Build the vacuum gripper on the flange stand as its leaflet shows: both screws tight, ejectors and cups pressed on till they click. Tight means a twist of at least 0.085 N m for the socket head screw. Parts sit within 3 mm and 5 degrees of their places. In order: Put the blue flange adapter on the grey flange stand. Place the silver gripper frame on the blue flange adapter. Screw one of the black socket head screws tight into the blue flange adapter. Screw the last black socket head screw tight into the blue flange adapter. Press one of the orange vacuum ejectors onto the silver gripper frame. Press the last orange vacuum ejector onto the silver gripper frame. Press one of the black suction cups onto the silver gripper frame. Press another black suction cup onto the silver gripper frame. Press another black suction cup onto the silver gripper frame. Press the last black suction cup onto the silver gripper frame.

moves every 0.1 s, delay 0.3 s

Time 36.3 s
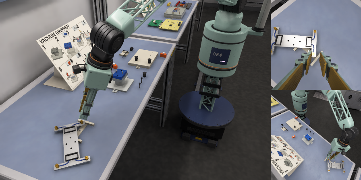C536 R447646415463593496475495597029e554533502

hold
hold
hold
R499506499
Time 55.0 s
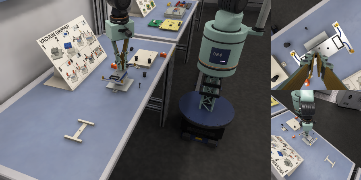C536 R482638501502600501409502458008e557477549

R499501497499540500500
R499501498499540501500
R500500498499541501500
R500500497499534501500
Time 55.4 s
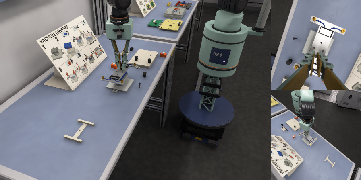C536 R482639501502600500402502518008e557477549

R500500497499518500500
R500500497499505500500
hold
hold
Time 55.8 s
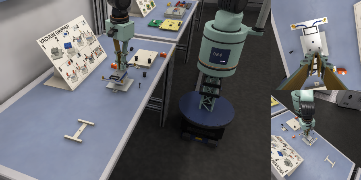C536 R482639501500600499425501566008e557477549

R500500498499500500514
R500500498499500500508
hold
R500501498
R500500500500494500500
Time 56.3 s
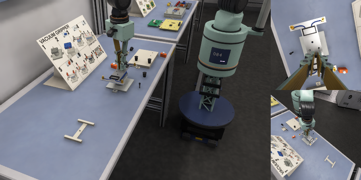C536 R482639501500600499426501567008e557477549

R500497500500478500500
R500495500500465500500
R500496500500460500500
R501498500500460500500
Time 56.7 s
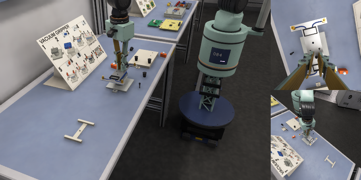C536 R482639500500600499423501564016e557477549

R501500500500460500500
R500501500500460500500
R499500500500460500500
R500500500501461500500
